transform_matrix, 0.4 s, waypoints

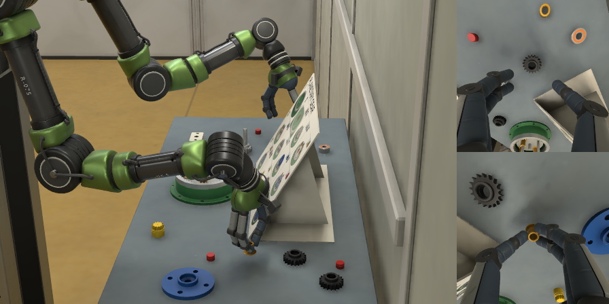R 552 -198 47, 0 0 -100, -57 -82 0, 9, tips 0 -15 145, 12 11 147, -12 11 146. L 560 409 108, 0 0 -100, 82 -58 0, 59, tips 0 39 146, 12 -37 147, -12 -37 146. Base. Camera 748 -1570 852, -16 91 -39, 99 16 -2
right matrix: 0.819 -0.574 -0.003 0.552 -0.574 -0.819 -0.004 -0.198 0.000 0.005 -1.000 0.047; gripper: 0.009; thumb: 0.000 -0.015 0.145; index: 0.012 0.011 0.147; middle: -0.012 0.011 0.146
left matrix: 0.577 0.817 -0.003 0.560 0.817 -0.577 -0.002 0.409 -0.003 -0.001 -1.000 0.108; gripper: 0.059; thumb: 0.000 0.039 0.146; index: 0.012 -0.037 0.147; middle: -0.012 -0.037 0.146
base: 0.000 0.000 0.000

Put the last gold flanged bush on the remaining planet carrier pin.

right matrix: 0.827 -0.563 -0.001 0.546 -0.563 -0.827 0.000 -0.193 -0.001 0.001 -1.000 0.108; gripper: 0.000; thumb: 0.000 -0.008 0.143; index: 0.012 0.005 0.145; middle: -0.012 0.006 0.144
left gripper: 0.060; thumb: 0.000 0.040 0.146
